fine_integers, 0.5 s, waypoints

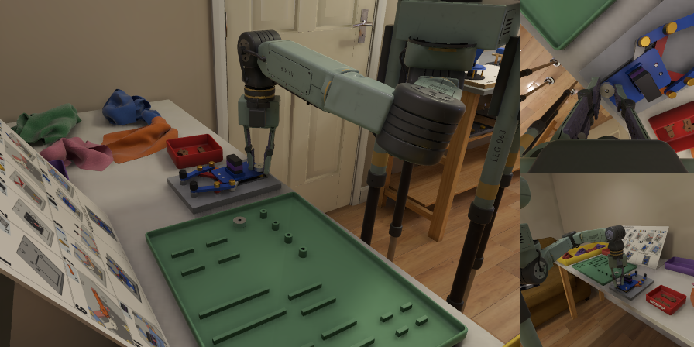R 498 -256 54, 0 0 -100, 55 -84 0, 22. Camera 1118 265 436, -68 -57 -45, -64 76 1
49827,-25633,5361,-30082,-9002,48,2224

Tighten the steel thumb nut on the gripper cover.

49810,-25579,5352,-30173,8694,42,1652
